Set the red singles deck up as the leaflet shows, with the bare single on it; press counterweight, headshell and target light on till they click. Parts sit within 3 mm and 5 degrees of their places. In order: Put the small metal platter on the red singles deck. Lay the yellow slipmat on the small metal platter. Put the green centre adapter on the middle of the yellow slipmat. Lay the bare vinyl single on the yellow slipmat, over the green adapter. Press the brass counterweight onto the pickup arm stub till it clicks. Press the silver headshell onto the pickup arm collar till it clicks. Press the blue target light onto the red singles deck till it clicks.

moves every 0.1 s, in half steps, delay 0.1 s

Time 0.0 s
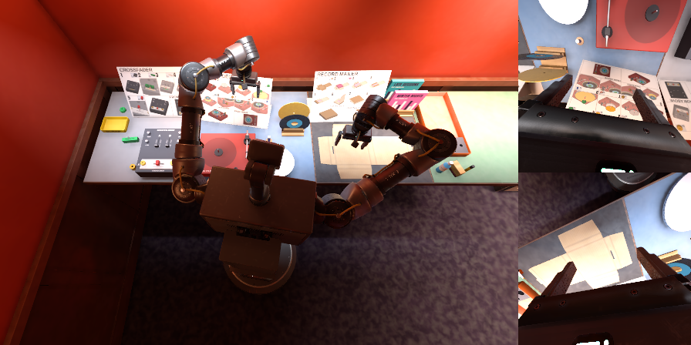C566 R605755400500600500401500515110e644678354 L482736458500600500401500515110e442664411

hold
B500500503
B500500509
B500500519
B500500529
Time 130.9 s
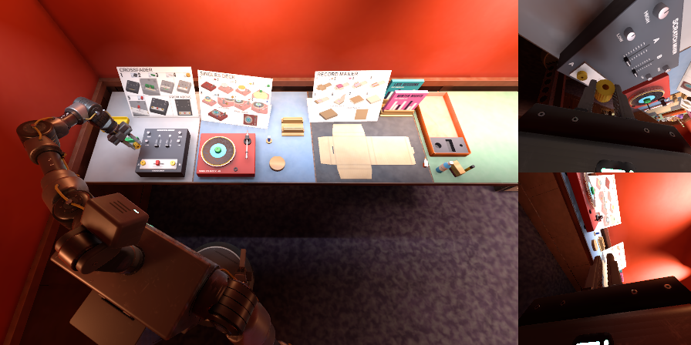C566 R486781282507506600501400506010e527746184 L345778412546587484572474564030e309686367

L504500501 B535498425
L504500501 B536497421
B537497418
B537497420
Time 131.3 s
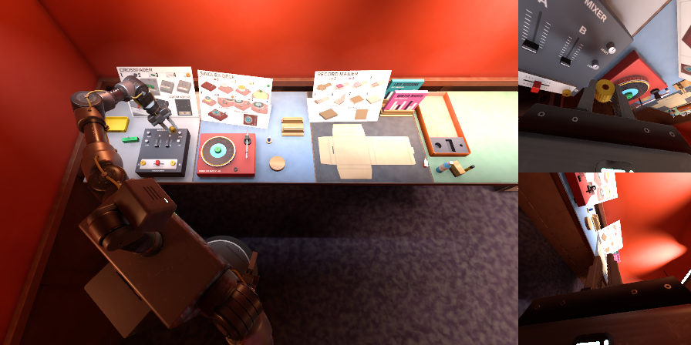C566 R497781280525506596502400506010e518746175 L384778434542587476583474550030e345686401

R501500496 B536497423
B535497424
B533498429
B530498435
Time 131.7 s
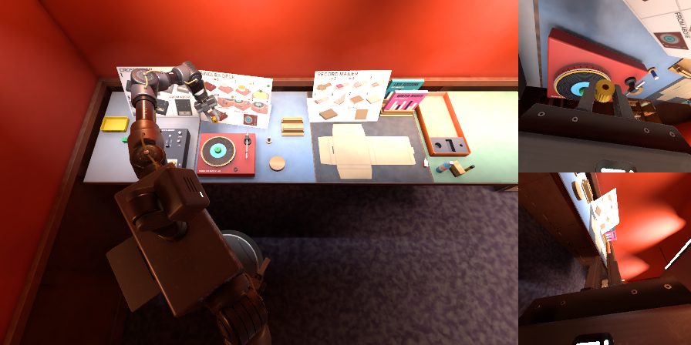C566 R513781273550506586503400505010e506746167 L445778451534588465593474526030e392686427

B526498442
B523498450
L494496498 B519499460
B514499471
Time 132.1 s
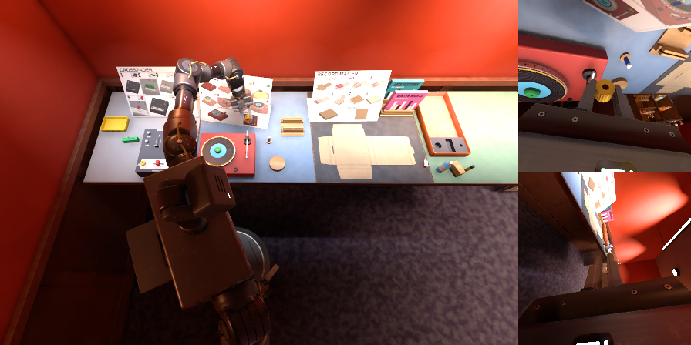C566 R522781266565506576504400505010e496746163 L487778454527588460596474509030e430686440

B509499480
R497500501 L494498498
L494498500
hold
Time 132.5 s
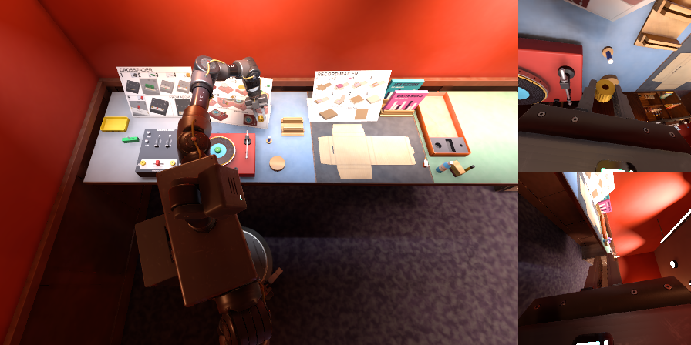C566 R525781263569506572505400504010e492746162 L501778453524588458597474503030e443686442

hold
hold
hold
hold
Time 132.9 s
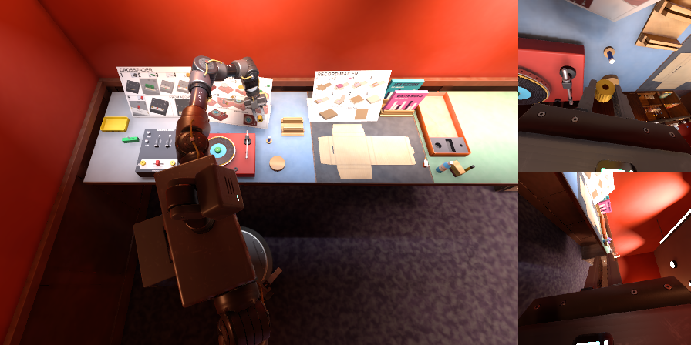C566 R524781263569506572504400504010e492746162 L500778453525588459597474503030e443686442

L498498499
R498498499
hold
hold
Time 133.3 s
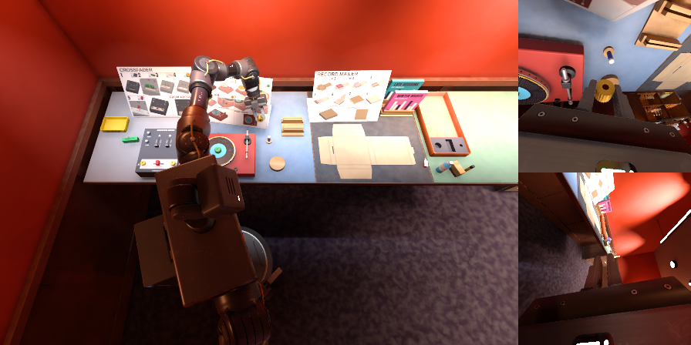C566 R524781263569506572505400504010e492746162 L500778453525588458597474503030e443686442

L496510494500502500500 B500500500
L486520491
L477524494500502500500
L470518502
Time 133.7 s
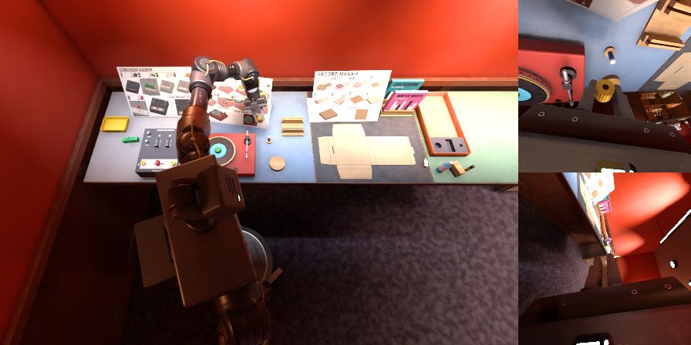C566 R524781263569506572505400504010e492746162 L499780452524588458597474502030e443687442

L468516506
L468518506
L471518505
L471518505
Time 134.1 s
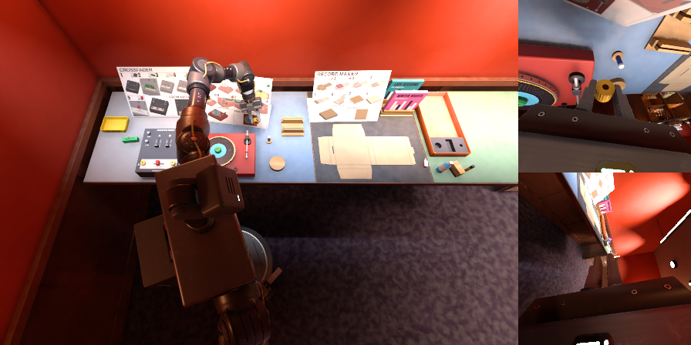C566 R524781263569506572505400504010e492746162 L493784453524588458597474502030e440688442

L472520503
L472522503
L473526504
L473528504
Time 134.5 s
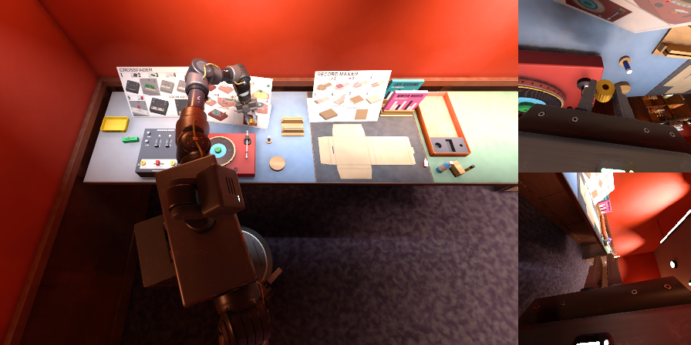C566 R524781263569506572505400504010e492746162 L487788454524587458597474501030e438689441

L476530502
L477530499
L485526489
L491520478
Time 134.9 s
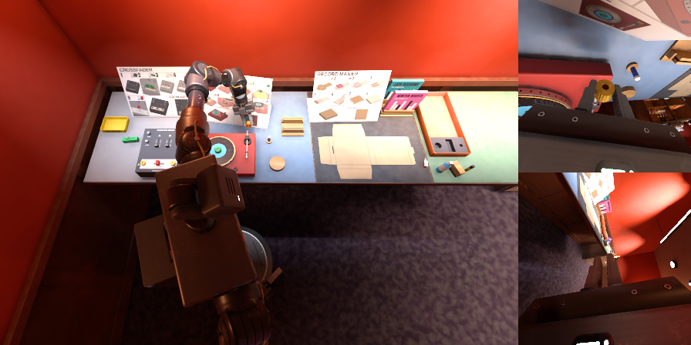C566 R524781263569506572505400504010e492746162 L483793454524587458597474502030e437692441

L496510480
hold
hold
hold
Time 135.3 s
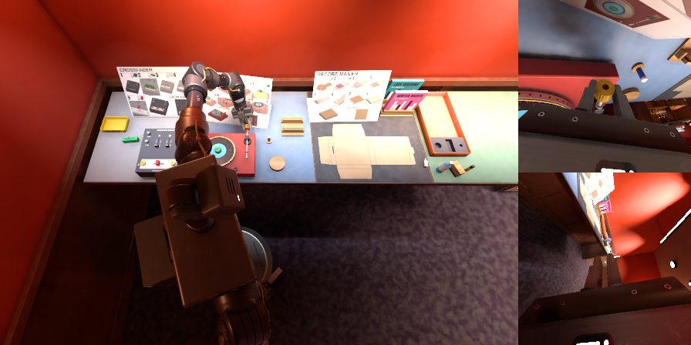C566 R524781263569506572505400504010e492746162 L481797451524588458597474502030e435692441

L501498496
L501496490
L501496485
L501496484
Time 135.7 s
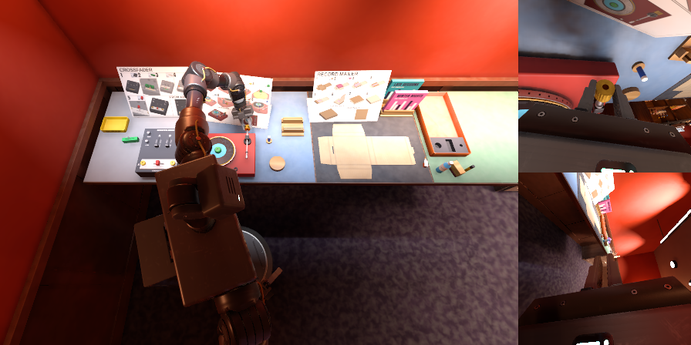C566 R524781263569506572505400504010e492746162 L481797450524588458597474502030e435692441

L501496484
L499498483
L500498481
L501498479
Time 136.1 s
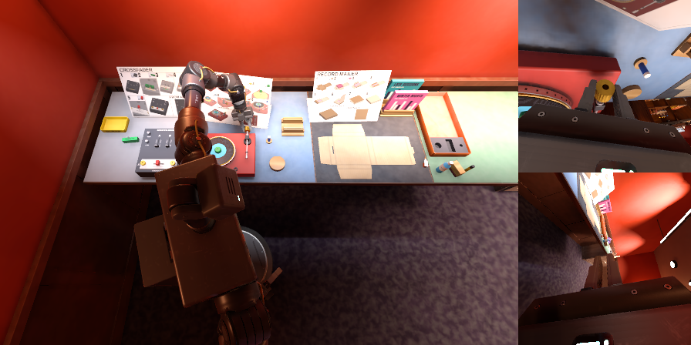C566 R524781263569506572505400504010e492746162 L481796447524588458597474502030e433691441

L501498479
L501498479
L500500481
L501500484
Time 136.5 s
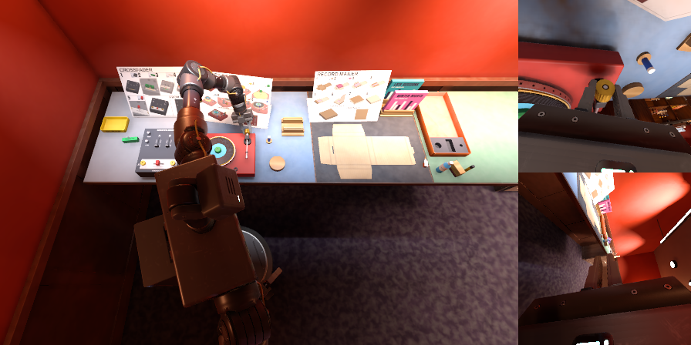C566 R524781263569506572505400504010e492746162 L482796443524588458597474501030e431690440

L501500485
L500498487
L500498487
hold
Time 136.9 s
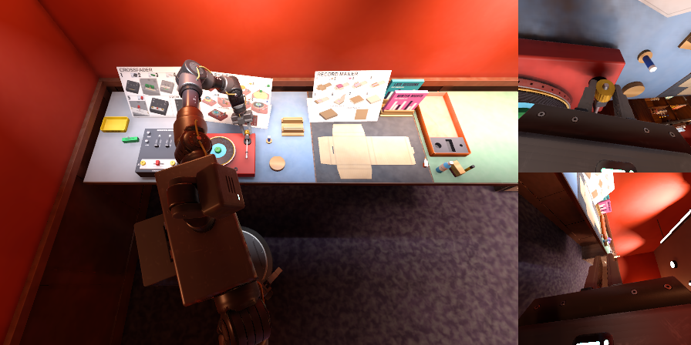C566 R524781264569506572505400504010e492746162 L482796442525588459596474502030e429690440

L501498492
L499498496
hold
hold
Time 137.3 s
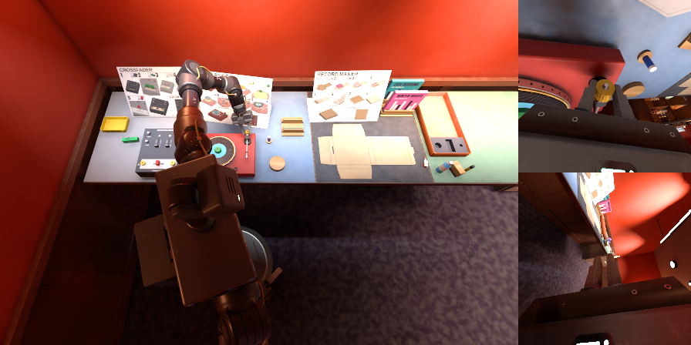C566 R524781264569506572505400504010e492746162 L482796442525588459596474502030e429690440

hold
L499498496499502502516
hold
hold
hold
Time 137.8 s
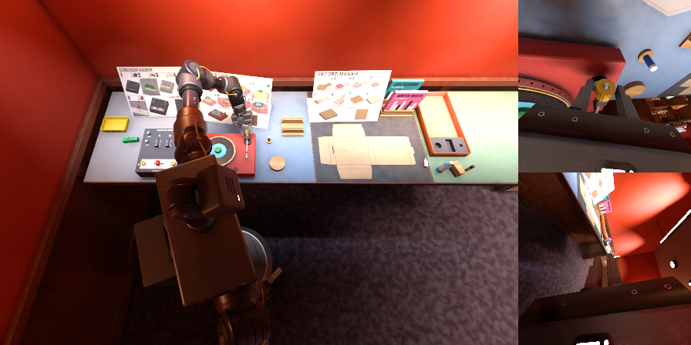C566 R524781263569506572505400504010e492746162 L481796441524588459597474501040e429690440

L501496503
L497476508
L496452511
L496440505
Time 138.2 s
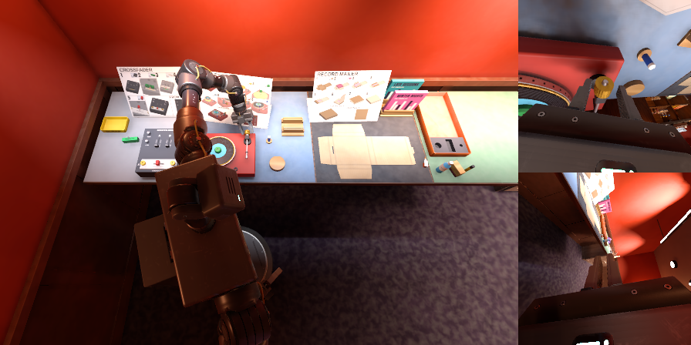C566 R524781263569506572505400504010e492746162 L481793442524588458597474501046e429689440

L503442497
L513452486497500501500
L523462480497500503500
L532472475
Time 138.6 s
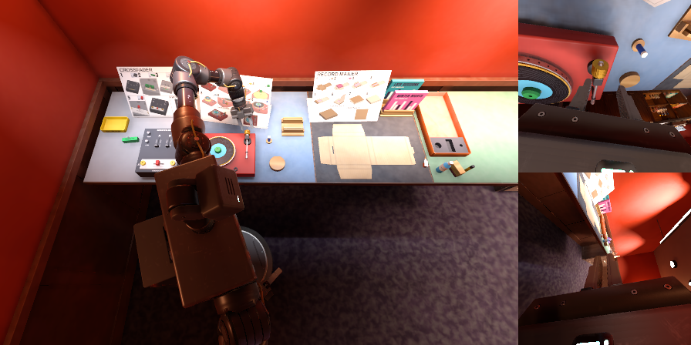C566 R524781263569506572504400504010e492746162 L483782441523588458597475501046e425685440

L536480470499502504500
L537488464
L539494465499500504500
L539498465497500503500
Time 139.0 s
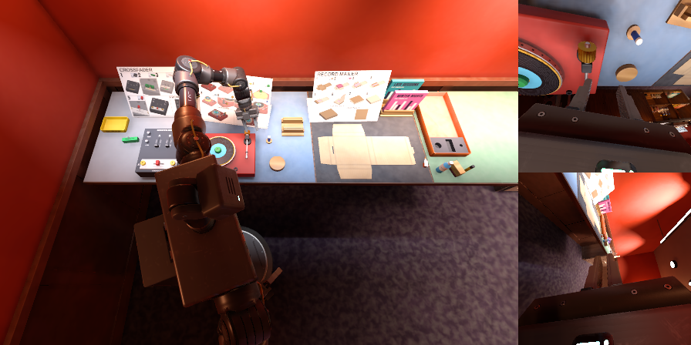C566 R524781263569506572505400504010e492746162 L489779436521588457597477501046e427684440

L541502467
L541508467499500502500
L539512467499500502500
L539514467499502504500e540510505
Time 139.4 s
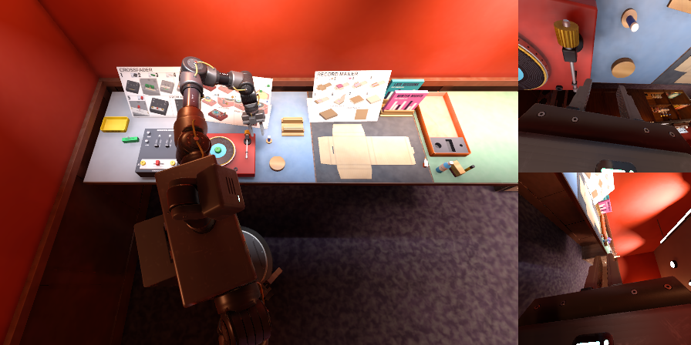C566 R524781263569506572505400504010e492746162 L497780428519588457598479501046e432686441

L539514467e542508506
L543512468499500502500
L541514465499500502500
L543514468499500504500
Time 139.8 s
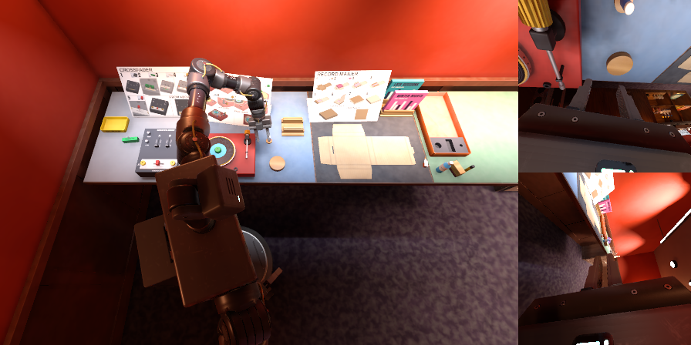C566 R524781263569506572505400504010e492747162 L505783421517588456598481501046e440688442

L543516466
L543518468499500502500
L543520466499500502500
L543518468499500504500
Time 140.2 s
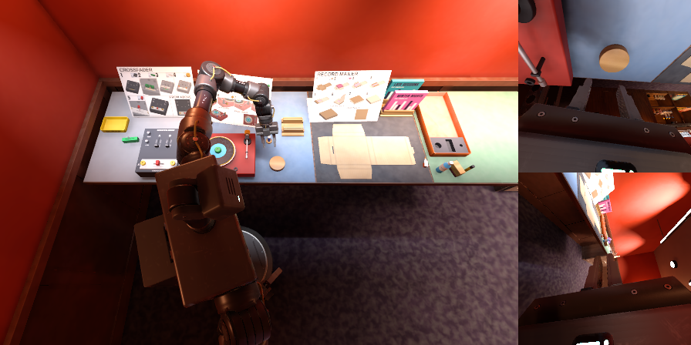C566 R524781263569506572505400504010e492747162 L513786415516588455599483500046e448692442

L543516466
L543516466499500504500
L543518466
L546518463499500504500
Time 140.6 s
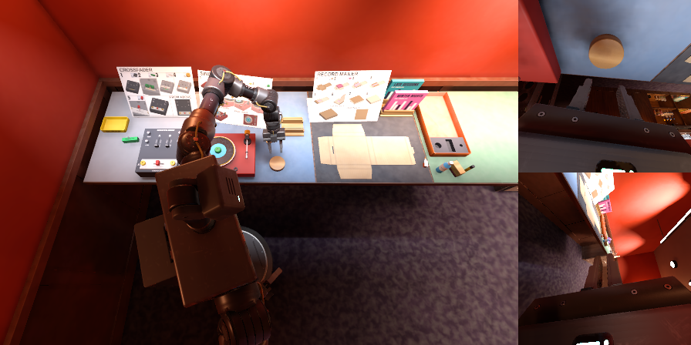C566 R524781263569506572505400504010e492747162 L522789408513588454599485500046e458696440

L546518465
L532512475
hold
hold
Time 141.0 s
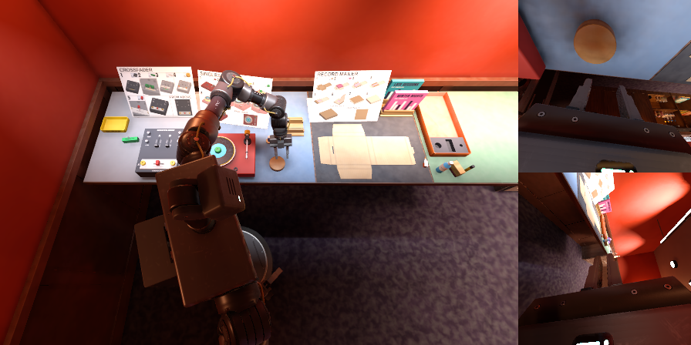C566 R524781263569506572505400504010e492747162 L529793402512588454599487501046e467700438

L497498501500502500500
hold
hold
L503500499 B500500495
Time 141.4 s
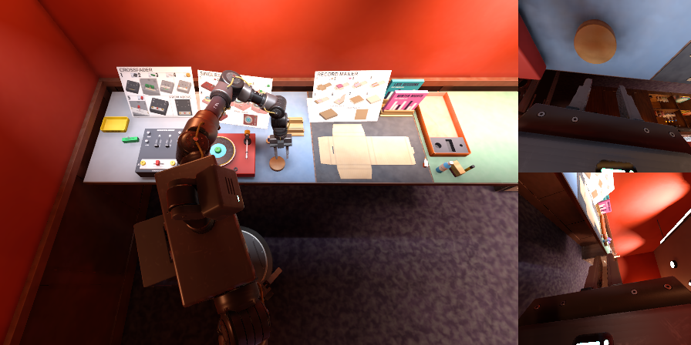C566 R524781263569506572504400504010e492747162 L529792402512588454599487500046e468700438

B500500481
B500500464
L503500497 B500500454
B500500457
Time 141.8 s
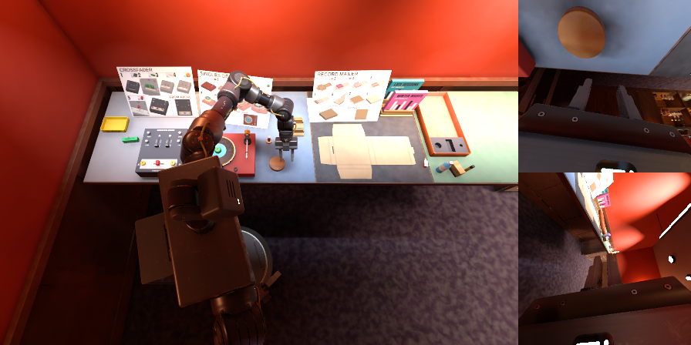C566 R523781259574506567505400504010e486747160 L538793397508588453599487493046e476700437

B500500472
L497500503 B501500490
B505500500
L496500505 B512500501
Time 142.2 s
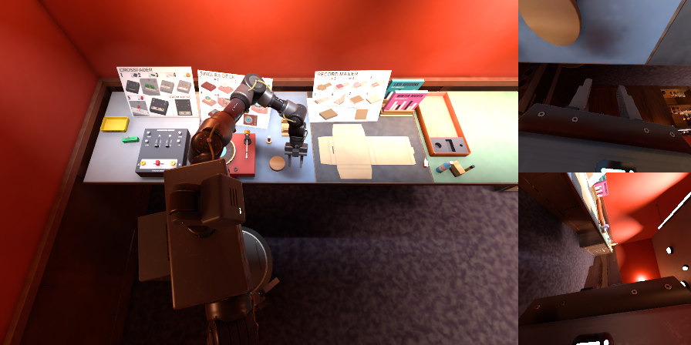C566 R521781253579506561505400503010e476747158 L546792390505588453598487486046e490700434

B519500500
B525500500
B531500499
B537500499
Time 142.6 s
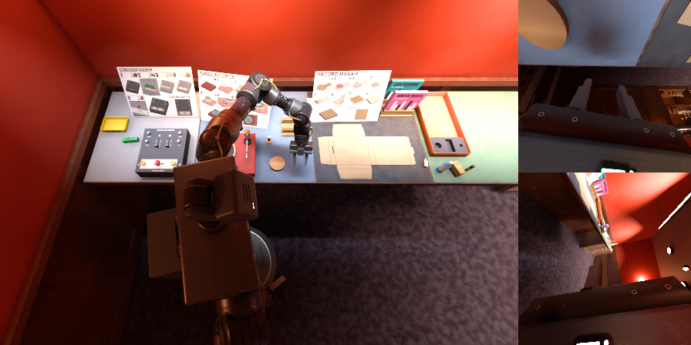C566 R530781256579506561505400504010e482747159 L554792392505588453598487486046e497700436

B543500499
B548500498
B553500497
B558500497
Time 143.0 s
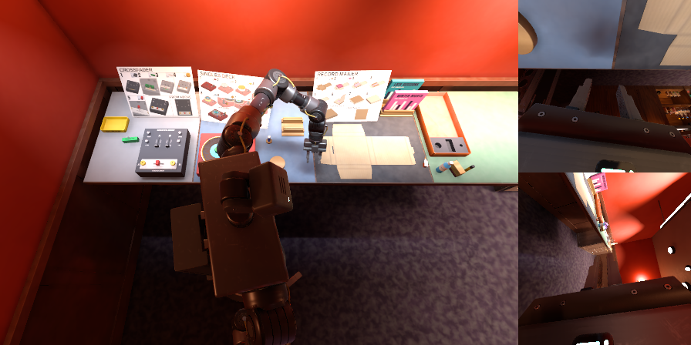C566 R548781260579506561505400504010e499747164 L573792396505588453598487485046e515700440

B562500497
B565500497
B568500496
B571500496
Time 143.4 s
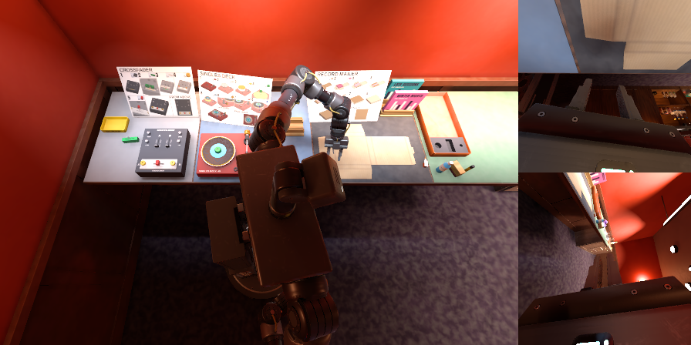C566 R574781265580506560505400503010e524747169 L600792402504588453598487485046e541700446

B573500496
B574500496
B575500496
B574500496
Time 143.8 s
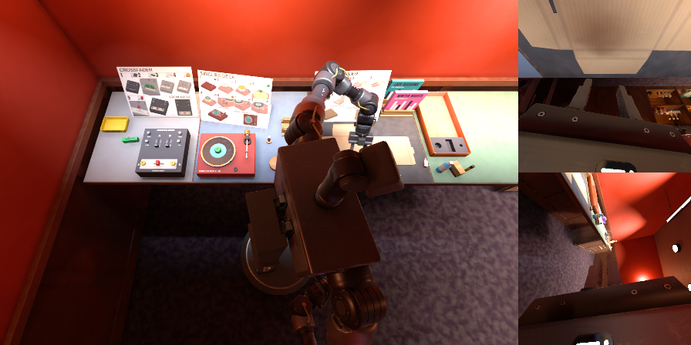C566 R604781272580506559505400503010e553747176 L632793408504588453598487484046e573700452

B575500496
B573500496
B572500496
B570500496
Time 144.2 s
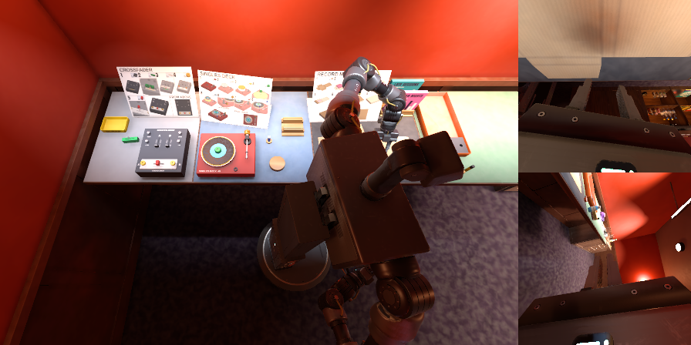C566 R635781277581506559505400503010e582747182 L664793413503588452598487483046e605700458

B566500496
B563500497
B559500497
B554500497
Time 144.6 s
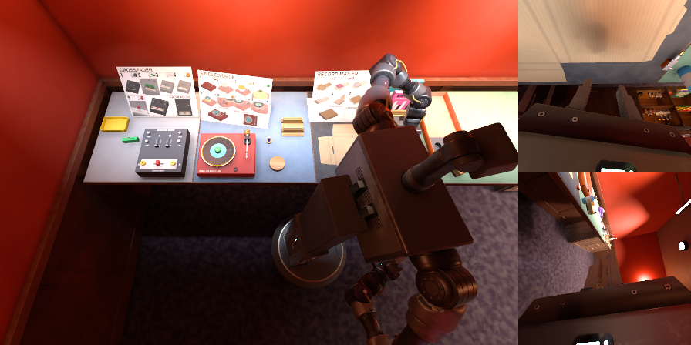C566 R662781282581506558505400503010e609747188 L692793418503588452597487482046e635700463

B549500497
B544500497
B539500498
B533500498
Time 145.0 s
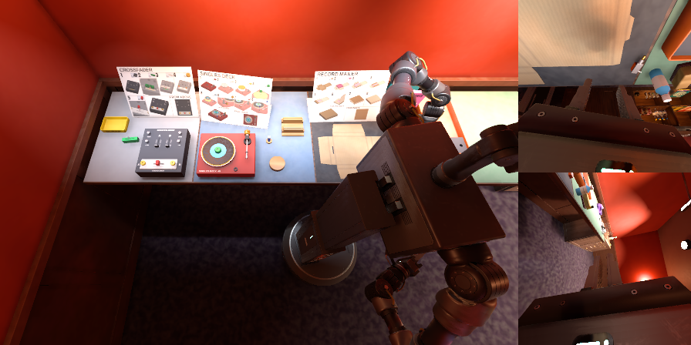C566 R682781286582506557505400503010e629747192 L713793421502588452597487481046e657700467

B526500499
B520500499
B513500500
B506500500
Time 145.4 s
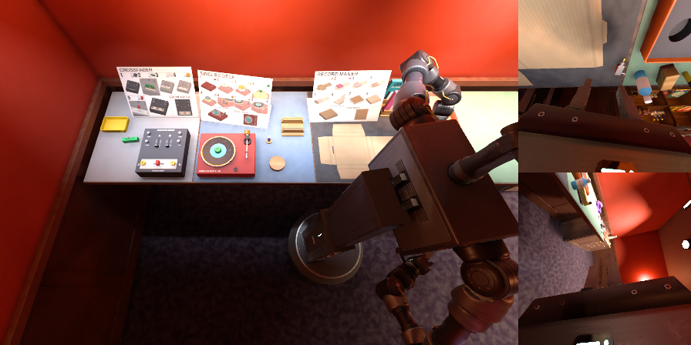C566 R692781287582506557505400503010e640747194 L724793422502588452597487480046e669700469

hold
hold
hold
hold
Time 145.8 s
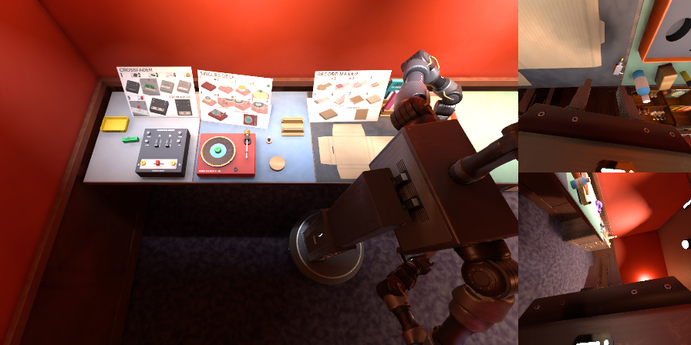C566 R692781287582506557505400503010e641747194 L724792422502588452597487480046e671700469

hold
L513504498499500502500
L523508495500500506494
L523512487499500508500
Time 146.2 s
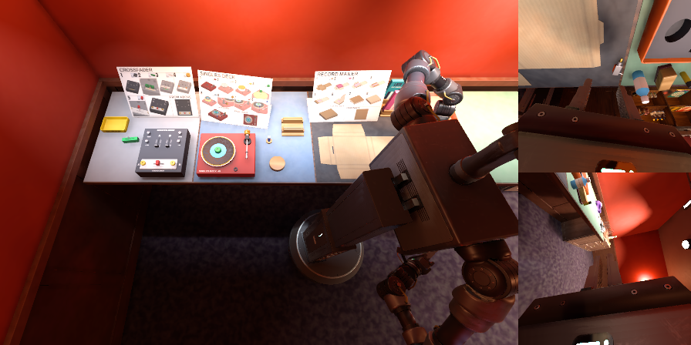C566 R692781288582506557505400503010e641747194 L726793422502588452597488481046e671700469

L520516479499500508500
L517518476499502508504
L516518478500502506500
L516520478500502506500
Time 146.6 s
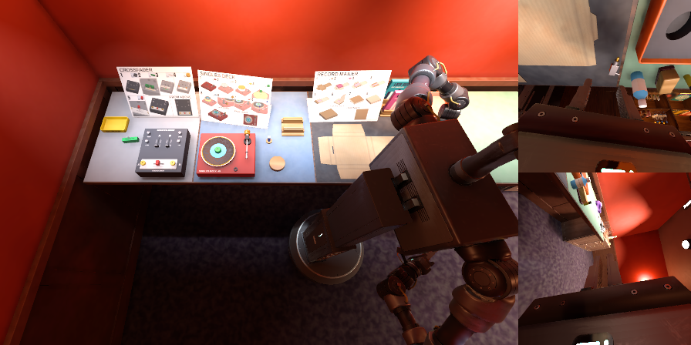C566 R692781287582506557505400503010e641747194 L729796419497588452598493480046e679703464

L515522480500500506500
L517524480500500506500
L516526484500500506500
L517532482498500506500
